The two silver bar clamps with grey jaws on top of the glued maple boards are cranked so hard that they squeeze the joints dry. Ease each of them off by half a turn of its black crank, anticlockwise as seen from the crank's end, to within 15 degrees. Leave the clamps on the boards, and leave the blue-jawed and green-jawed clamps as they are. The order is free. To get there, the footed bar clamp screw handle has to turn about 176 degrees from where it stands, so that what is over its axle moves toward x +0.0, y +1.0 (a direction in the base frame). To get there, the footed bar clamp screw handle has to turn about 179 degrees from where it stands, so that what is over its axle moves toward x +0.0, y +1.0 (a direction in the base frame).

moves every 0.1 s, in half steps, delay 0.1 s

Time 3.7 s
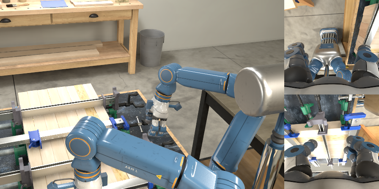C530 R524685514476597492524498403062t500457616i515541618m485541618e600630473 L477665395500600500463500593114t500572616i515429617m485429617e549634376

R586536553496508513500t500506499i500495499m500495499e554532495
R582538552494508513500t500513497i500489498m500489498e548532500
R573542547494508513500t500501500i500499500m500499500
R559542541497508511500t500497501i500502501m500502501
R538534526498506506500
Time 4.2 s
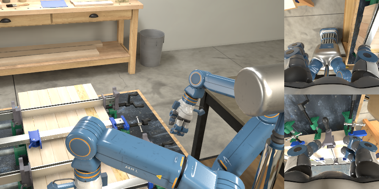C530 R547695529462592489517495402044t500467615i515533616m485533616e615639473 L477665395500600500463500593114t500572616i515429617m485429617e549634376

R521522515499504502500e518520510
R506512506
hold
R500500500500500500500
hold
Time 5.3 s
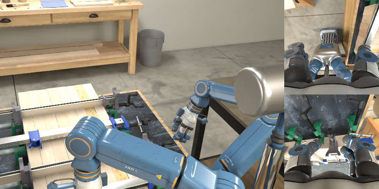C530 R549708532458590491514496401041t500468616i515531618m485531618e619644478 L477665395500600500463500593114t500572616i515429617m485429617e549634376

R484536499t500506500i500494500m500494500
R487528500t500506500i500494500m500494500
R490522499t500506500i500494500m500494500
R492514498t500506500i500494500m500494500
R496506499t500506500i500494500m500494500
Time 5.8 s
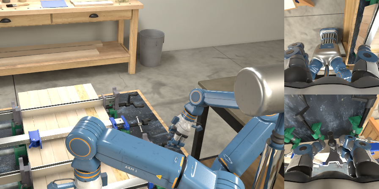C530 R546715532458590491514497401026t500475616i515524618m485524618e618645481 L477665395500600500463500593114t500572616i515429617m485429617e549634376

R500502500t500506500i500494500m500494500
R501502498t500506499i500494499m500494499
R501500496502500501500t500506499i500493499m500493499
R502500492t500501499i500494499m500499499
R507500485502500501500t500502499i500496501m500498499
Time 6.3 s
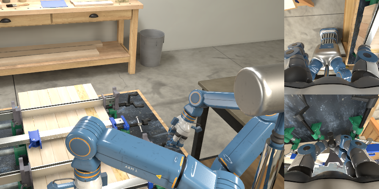C530 R545716532458590492514498401014t500481617i515516618m485518618e618645481 L477665395500600500463500593114t500572616i515429617m485429617e549634376

R509502478504500501500t500506497i500499498m500497498
R511506470504500501500t500510495i500497497m500495497
R514508467504500501500t500512494i500496496m500494497
R512512466503500503500i500497498
R512516466503500503500e514502467
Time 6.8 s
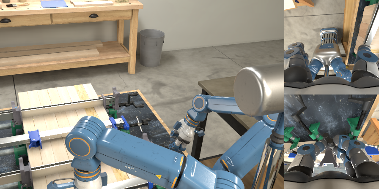C530 R547717527456590496514502401011t500480617i516513615m485513615e621645475 L477665395500600500463500593114t500572616i515429617m485429617e549634376

R514520469506500502500
R511526470506500502500i498499499
R509532476506498502500t500508496
R507538483506498502500t500503499i498500500m500501501
R502542492506500502500i500502501m500503501e511514505
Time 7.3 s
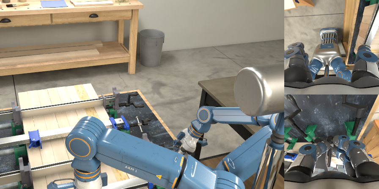C530 R550724520454589501514509401003t500486614i515512615m485511614e625647468 L477665395500600500463500593114t500572616i515429617m485429617e549634376

R500544500506500502500m500502501e516522517
R498542508506500502500i501501501e509516526
R493540515506500502500m500501501e500506529
R492536520508500502500e490500533
R491530524510500503500
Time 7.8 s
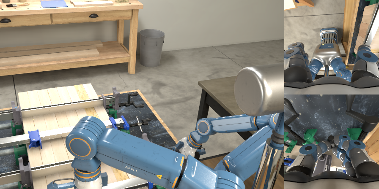C530 R549736522452587507514515402004t500487614i516514616m485514616e626651475 L477665395500600500463500593114t500572616i515429617m485429617e549634376

R489524530511500505500
R488518532515500507500
R486512531517502505500i498498499m500499500
R487508529515502505500
R489504528513500504500
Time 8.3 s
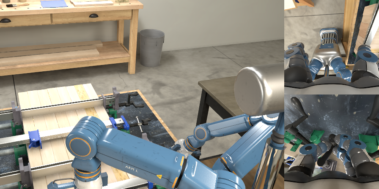C530 R546741530447583518512528405005t500487614i516515617m485513616e623650482 L477665395500600500463500593114t500572616i515429617m485429617e549634376

R491500524511500505500
R494500519507500504500
R496500513506500502500
R495498509504500501500
R498496506504500501500
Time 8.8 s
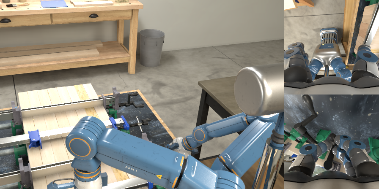C530 R544741535445580523512535407005t500487614i515515617m485513616e622650484 L477665395500600500463500593114t500572616i515429617m485429617e549634376

R506490502
R514480496
R523458494i500498499
R530436497t500501500i500498499m500499499
R527422508t500500502i500498503m500498503
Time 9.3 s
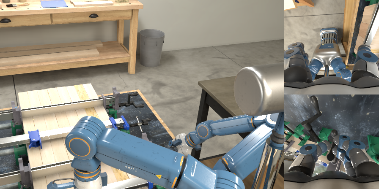C530 R548734535445580525511536408004t500487614i515513616m485513616e627652478 L477665395500600500463500593114t500572616i515429617m485429617e549634376

R518418524t500499501i500501501m500500501
R504420541t500499502i500500501e500500500
R493428550t500499500i500498499m500498499
R487448544t500503498i500496498m500496499
R488470532t500501500i500498501m500498501
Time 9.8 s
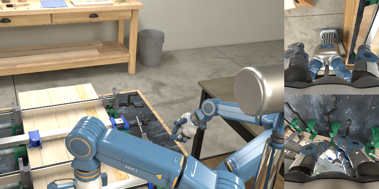C530 R550713544445580525511536408003t500486615i515512617m485512617e630655473 L477665395500600500463500593114t500572616i515429617m485429617e549634376

R495486517t500500501m500500502
hold
Ri500500501
hold
R499500502t500497500i500504499m500504499
R494494513t500492500i500511500m500511500
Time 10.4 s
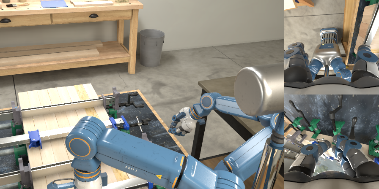C530 R549710547445580525511536408002t500486616i515511619m485511619e629654476 L477665395500600500463500593114t500572616i515429617m485429617e549634376

R487488528t500486500i500514499m500513499
R479482556501502502500t500484500i500516500m500516500
R469476581503504503500t500482500i500520499m500520499
R465474590t500486500
R466476592503502503500
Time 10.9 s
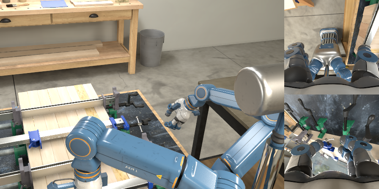C530 R543706561444579526509537408039t500468616i515530618m485530618e624654486 L477665395500600500463500593114t500572616i515429617m485429617e549634376

R465480594505502504500t500495500
R465482594505504504500
R465486596
R465490596504504501500
R463494595505504504500
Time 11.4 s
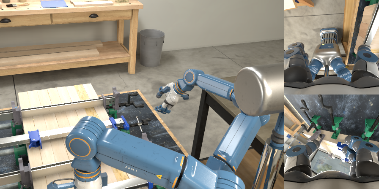C530 R533701587442577529507540408054t500461616i515538617m485538617e612658507 L477665395500600500463500593114t500572616i515429617m485429617e549634376

R461496593505502504500
R461502593505502504500
R460506592506504502500
R461510582504504501500
R463512568503504503500
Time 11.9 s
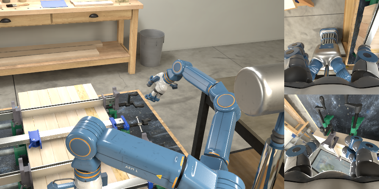C530 R523701613441574533504543410054t500461616i515538617m485538617e593668525 L477665395500600500463500593114t500572616i515429617m485429617e549634376

R473512546
R484508526
R494504513
hold
hold
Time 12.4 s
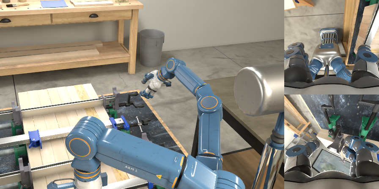C530 R517704622441573534502544410054t500461616i515538617m485538617e578676532 L477665395500600500463500593114t500572616i515429617m485429617e549634376

hold
R493508504t500505500i500496500m500495500
R484520510
R476532516t500505500i500495500m500495500
R472536517t500505500i500496500m500495500
R472534517t500505500i500496500m500495500
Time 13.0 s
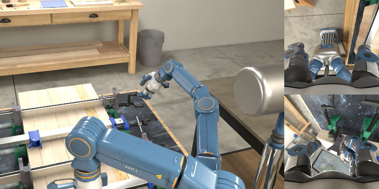C530 R514708624441573534502544410046t500465616i515534617m485534617e575679534 L477665395500600500463500593114t500572616i515429617m485429617e549634376

R476530516t500505500i500496500m500495500
R482526511t500505500i500496500m500495500
R485520508t500505500i500496500m500495500
R490512505t500505500i500496500m500495500
R494506505t500505500i500496500m500495500
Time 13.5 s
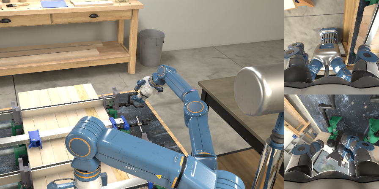C530 R508716627441573534502544410032t500473616i515529617m485527617e565686536 L477665395500600500463500593114t500572616i515429617m485429617e549634376

Rt500505500i500496500m500495500
Rt500505500i500496500m500495500
R503500497t500506500i500496500m500495500
R505500491498500499500t500506500i500495500m500494500
R507502485496500499500t500500499i500495500m500494499
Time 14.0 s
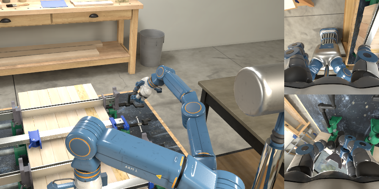C530 R507717628441573535502544410022t500478617i515524617m485521618e565686536 L477665395500600500463500593114t500572616i515429617m485429617e549634376

R508506480493500496500t500501498i500495500m500494499
R510510474491500495500i500495500m500494501
R513514471490500497500i500495500
R516518467489500497500t500507497i500495500m500496501
R516524467487500494500i500495500
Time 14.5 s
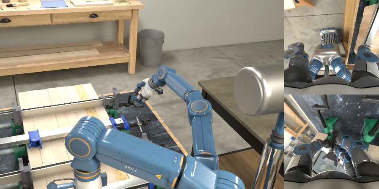C530 R509717623442575532502540408023t500470618i515518618m485514619e571683535 L477665395500600500463500593114t500572616i515429617m485429617e549634376

R514528469487500494500t500507497i500499499m500498498
R511530470489500497500t500509496i500498498m500496497
R510530474490498497500t500511495i500497497m500495496
R509534478492498498500t500512495i500496497m500494497e516498496
R505538485492500498500t500510496i500497498m500496498
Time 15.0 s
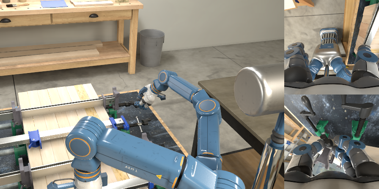C530 R512723615445580525504532405015t500474616i515514616m485510617e579682534 L477665395500600500463500593114t500572616i515429617m485429617e549634376

R502540492492500498500t500508497
R498544501494500498500m500496498
R495544509494500498500t500505498m500495497
R490540518m500494496
R489536524t500501500m500495497
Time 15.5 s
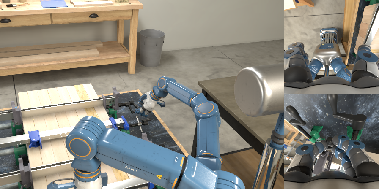C530 R513733615446582520505527404007t500481614i515511614m485510617e577686535 L478665395500600500463500593114t500572616i515429617m485429617e549634376

R489530528506500502500t500499501i499502501m500499500
R489522530511500503500t500499501i499501501m500501502
R487516529515502505500i499499500m500501502
R487510529515502507500i499499500m500500502
R487506528511500505500
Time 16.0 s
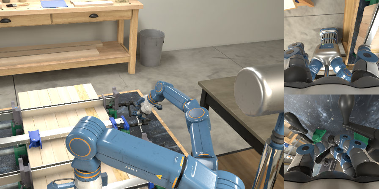C530 R510741622445579525504533406007t500482614i516515616m484508617e570694537 L477665395500600500463500593114t500572616i515429617m485429617e549634376

R491502524510500503500
R492500519510500503500i499498499
R495498515e488520498
R497500510504500501500e489522501 Le501500498
R500502506e496512499
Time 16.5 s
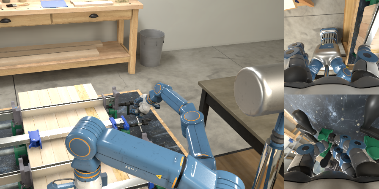C530 R507742628442575532503541409007t500481614i516515617m484507618e565700538 L477665395500600500463500593114t500572616i515429617m485429617e549633376

R506492500e513502498
R514478494e532490497
R527460485t500501500e554472495
R535442479i500498500m500500499
R539428474t500499502i500501502m500504501
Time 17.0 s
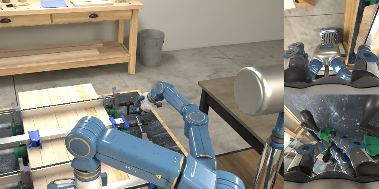C530 R510737627442574533502542409006t500482614i515513616m484507618e571698537 L477665395500600500463500593114t500572616i515429617m485429617e549634376

R537420474t500502502i500498503
R534418471
R528422469t500504500
R519440472t500502499i500497499m500500499
R511462478t500504497i500495497m500497498
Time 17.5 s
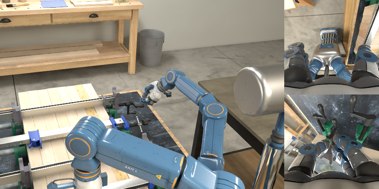C530 R520716619442574533502542409005t500484616i515512619m484511619e586684533 L477665395500600500463500593114t500572616i515429617m485429617e549634376

R505482489t500501500i500499500m501500500
Rt500503499i500498499m500499499
Rt500504498i500496498m500497498
Rt500506497i500495497m500495498
R501498498t500504498i500497498m500497499
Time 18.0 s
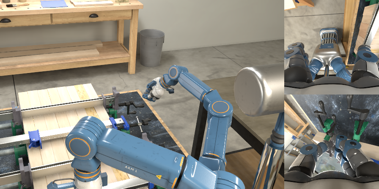C530 R521711616442574533502542409000t500487614i515509618m485509617e589681531 L477665395500600500463500593114t500572616i515429617m485429617e549634376

R508488494t500489506i500513505m500513505
R516474488t500459510i500543508m500543508
R533452474t500444504i500560502m500560502
R545434463t500453499
R547432462t500469493m500531494
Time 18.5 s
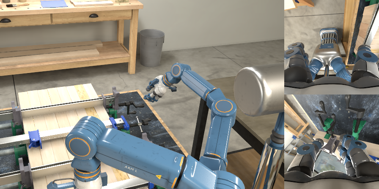C530 R525705613442574533503542409054t500460623i515537625m485537625e593677528 L477665395500600500463500593114t500572616i515429617m485429617e549634376

R539440468t500484494i500517494m500517494
R527458479
R516476488
R506488494t500498499
hold
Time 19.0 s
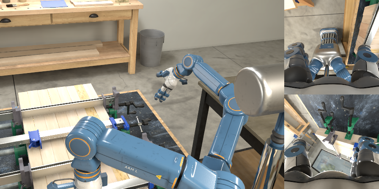C530 R534691606442574533502542409115t500429616i515570618m485570618e601669521 L477665395500600500463500593114t500572616i515429617m485429617e549634376

R500500500
hold
hold
hold
hold
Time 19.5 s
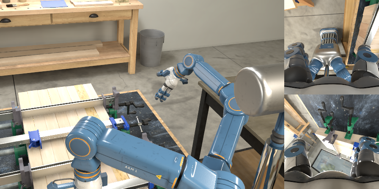C530 R534691606442574533503542409115t500428616i515570617m485570618e601669521 L477665395500600500463500593114t500572616i515429617m485429617e549634376

hold
hold
hold
hold
hold
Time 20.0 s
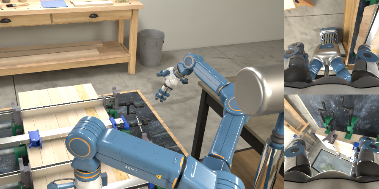C530 R534691606442574533503542409115t500428616i515570617m485570618e601669521 L477665395500600500463500593114t500572616i515429617m485429617e549634376

done
